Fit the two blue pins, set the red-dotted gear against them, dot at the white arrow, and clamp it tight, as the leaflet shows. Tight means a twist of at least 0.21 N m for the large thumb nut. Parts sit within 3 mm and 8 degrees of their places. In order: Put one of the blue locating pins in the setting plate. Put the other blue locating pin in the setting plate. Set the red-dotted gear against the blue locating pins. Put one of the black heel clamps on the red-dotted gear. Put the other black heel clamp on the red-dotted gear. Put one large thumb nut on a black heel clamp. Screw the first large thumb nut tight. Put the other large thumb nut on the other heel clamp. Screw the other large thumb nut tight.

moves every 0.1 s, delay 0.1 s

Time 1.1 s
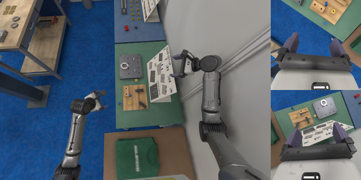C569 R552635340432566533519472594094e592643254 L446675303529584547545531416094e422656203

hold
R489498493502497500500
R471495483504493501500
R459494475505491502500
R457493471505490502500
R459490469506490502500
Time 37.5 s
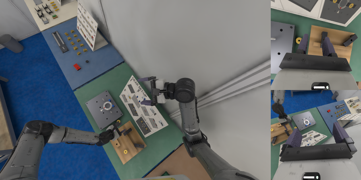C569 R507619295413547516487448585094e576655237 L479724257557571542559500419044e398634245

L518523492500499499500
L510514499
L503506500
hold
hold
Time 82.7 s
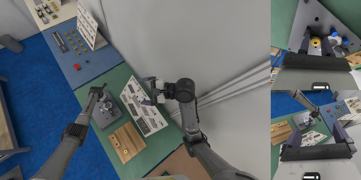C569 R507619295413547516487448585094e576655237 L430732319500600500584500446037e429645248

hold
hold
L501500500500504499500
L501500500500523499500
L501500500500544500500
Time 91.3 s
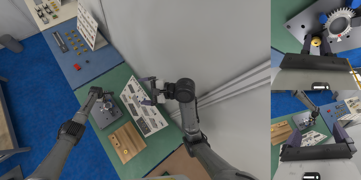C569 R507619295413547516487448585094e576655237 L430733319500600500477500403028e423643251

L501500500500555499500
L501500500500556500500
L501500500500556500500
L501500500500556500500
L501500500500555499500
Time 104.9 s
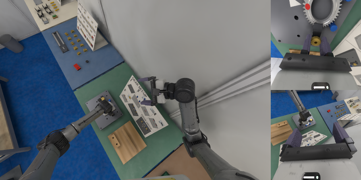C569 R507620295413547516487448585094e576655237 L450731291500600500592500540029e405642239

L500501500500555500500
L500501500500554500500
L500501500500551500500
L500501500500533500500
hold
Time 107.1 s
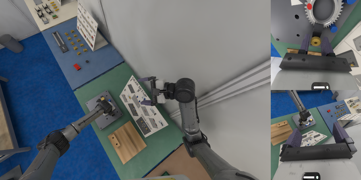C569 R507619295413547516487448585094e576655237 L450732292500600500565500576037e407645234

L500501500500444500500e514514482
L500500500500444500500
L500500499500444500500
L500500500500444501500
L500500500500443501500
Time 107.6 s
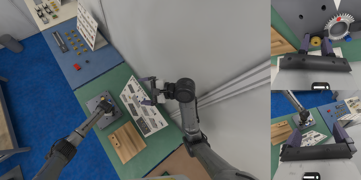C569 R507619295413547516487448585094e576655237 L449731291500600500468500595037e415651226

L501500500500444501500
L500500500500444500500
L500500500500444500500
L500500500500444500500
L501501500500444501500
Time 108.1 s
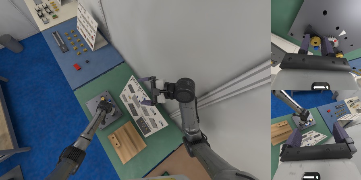C569 R507619295413547516487448585094e576655237 L449731292501600500402501522037e427656219

L501501500500444501500
L501500500500444500500
L500500500500444500500
L500500501500444501500
L501500500500444501500
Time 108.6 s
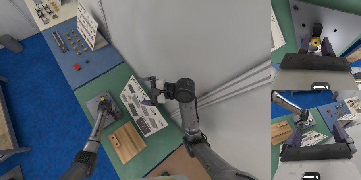C569 R507619295413547516487448585094e576655237 L449732292500600500431500427037e443658215

L501500500500444501500
L500500500500444500500
L500500501500444500500
L500499500500444501500e525496504
L500499500500456501500e511497502
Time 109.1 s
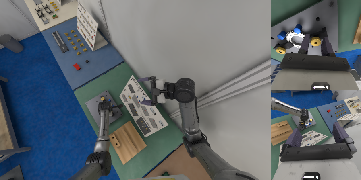C569 R507619295413547516487448585094e576655237 L450732291500600500527500404037e459657215

L499500501500478500500
L500500501500494500500
hold
L501500500500501500463
hold
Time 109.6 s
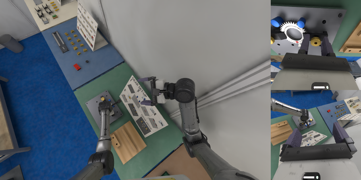C569 R507620295413547516487448585094e576655237 L450732292500600500545500411037e460657216

L499500500500500500500
hold
hold
hold
hold
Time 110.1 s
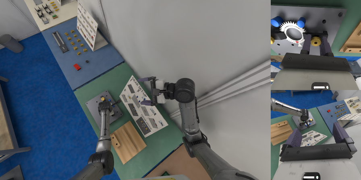C569 R507620295413547516487448585094e576655237 L449732292500600500545500411029e460657216

hold
L500500500500512500500
L500500500500534500500
L500500500500550500500
L500500500500556500500e466504497
L500500500500557500500
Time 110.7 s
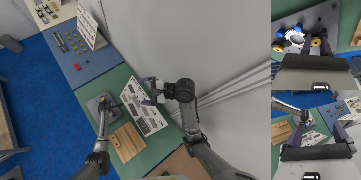C569 R507620295413547516487448585094e576655237 L449732291500600500495500400029e450658215

L500500500500557500500
L500500500501556500500
L500500500501556500500
L500500500500556500500
L500500500500556500500
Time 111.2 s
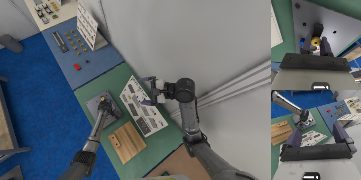C569 R507619295413547516487448585094e576655237 L450732291500600500412500453029e434658216

L500500500500557500500
L500500501500557500500
L500500501500556500500
L500500501500556500500
L500500500500556500500
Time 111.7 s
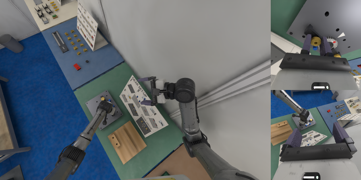C569 R507619295413547516487448585094e576655237 L449732291500600500414500552029e420654222

L500500500500556500500
L500500500500556500500
L500500500500556500500
L500500500500556500500
L500500500500557500500
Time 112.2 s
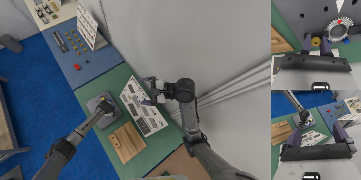C569 R507619295413547516487448585094e576655237 L449732291500600500500500600029e410648230

L500500500500557500500
L500500500500556500500
L500500500500556500500
L500500500500556500500
L500500500500556500500
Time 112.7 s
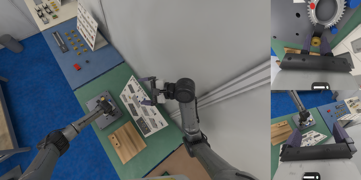C569 R507619295413547516487448584094e576655237 L450732291500600500586500552029e405642239

L500500500500556500500
L500500500500557500500
L500500500500557500500
L500500500500544500500
L499500500500522500500
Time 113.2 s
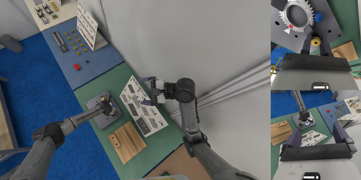C569 R507619295413547516487448584094e576655237 L450732291500600500589500455029e403636247

hold
hold
L499500500500500500510
L499500500500500500508
hold
hold
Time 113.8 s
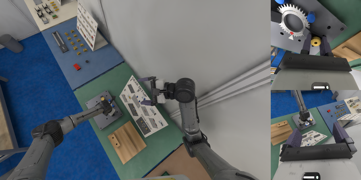C569 R507619295413547516487448585094e576655237 L449732291500600500584500445032e402636247

L501500500500496500500
L501500500500477500500
L501500500500457500500
L500500500500446500500
L501500500500444500500
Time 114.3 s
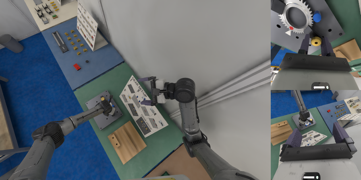C569 R507619295413547516487448585094e576655237 L449732291500600500599500484037e403639243

L500500500500443500500
L500500500500443501500
L500500500500444501500
L501500500500444500500
L500500500500444500500
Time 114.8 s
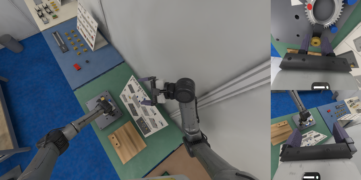C569 R507619295413547516487448585094e576655237 L450732292500600500565500576037e407645235

L500500500500444501500
L500500500500444501500
L500500499500443500500
L500500499500443500500
L500500500500444501500
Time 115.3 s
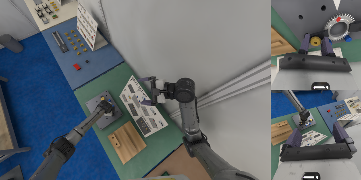C569 R507619295413547516487448585094e576655237 L449732291500600500467500595037e414651227

L501500500500444501500
L500501500500444500500
L500501500500444500500
L500500500500444501500
L501500500500444501500
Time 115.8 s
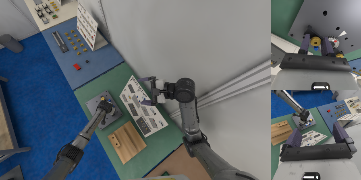C569 R507619295413547516487448585094e576655237 L449732292500600500402500521037e425656220

L501500500500444500500
L500500500500444500500
L500500500500444501500
L500500500500444501500
L501500500500443501500
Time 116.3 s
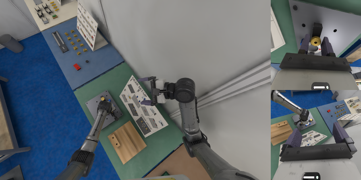C569 R507619295413547516487448585094e576655237 L449732291500600500431500427037e441658215

L500500500500444501500
L501500500500444500500
L500500501500444500500
L501500501500448501500
L500500501500467501500
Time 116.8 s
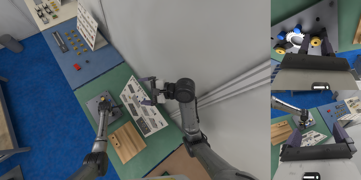C569 R507619295413547516487448585094e576655237 L449732291501600500527500404037e458657215

L500499500500487500500
L499499500
L501500500500501500463
hold
hold
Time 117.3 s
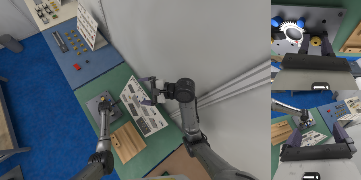C569 R507619295413547516487448585094e576655237 L450732291500600500545500411037e460657216

hold
hold
hold
L500500500500503500500
L500500500500522500500
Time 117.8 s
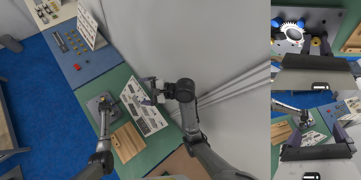C569 R507619295413547516487448585094e576655237 L450732292500600500544500410029e459657216

L500500500500544500500e473504496
L500500500500555500500
L500500500500556500500
L500500500500556500500
L500500500501556500500
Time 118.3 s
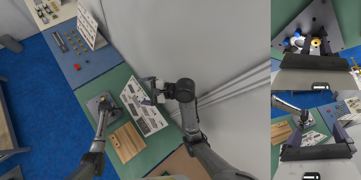C569 R507619295413547516487448585094e576655237 L450732291500600500465500407029e444658215

L500500500501556500500
L500500501500556500500
L500500501500557500500
L500500501500557500500
L500500501500556500500
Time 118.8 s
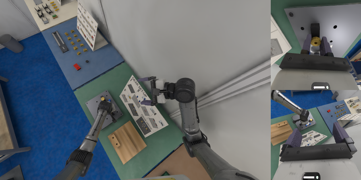C569 R507619295413547516487448585094e576655237 L450732291500600500401500483029e429657218

L500500501500556499500e472491513
L500500501500556499500
L500500501500556500500
L500500501500556500500
L500500501500556500500
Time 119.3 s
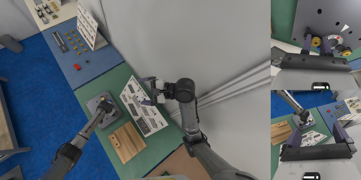C569 R507619295413547516487448585094e576655237 L449732291500600500434500575029e416652225

L501500501500556500500
L501500500500556499500
L501500500500557499500
L501500500500556500500
L500500500500556500500
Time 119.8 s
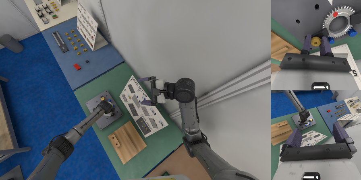C569 R507619295413547516487448585094e576655237 L449732291500600500531500595029e408646233

L500500500500556500500
L500500500500557500500
L500500500500556500500
L500500500500556500500
L500500500500556500500
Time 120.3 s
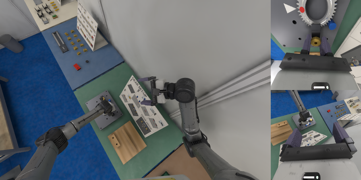C569 R507619295413547516487448584094e576655237 L450732292500600500597500523029e404640242

L500500500500556500500
L500500500500553500500
L499500500500534500500
hold
L499500500500502500500
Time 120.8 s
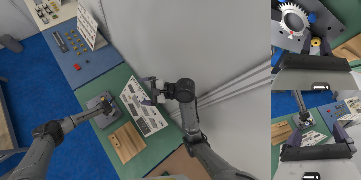C569 R507619295413547516487448585094e576655237 L450732292500600500584500445029e403636248

hold
hold
L499500500500499500510
L499500500500499500508
hold
L500499500
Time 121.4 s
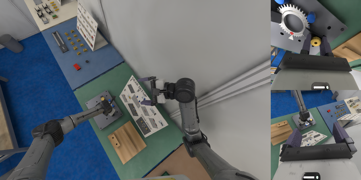C569 R507619295413547516487448585094e576655237 L449732291499600500584501445038e402636248

L501499500500496499500
L501500500500477500500
L500500500500457500500
L501500499500446500500
L500500500500444500500
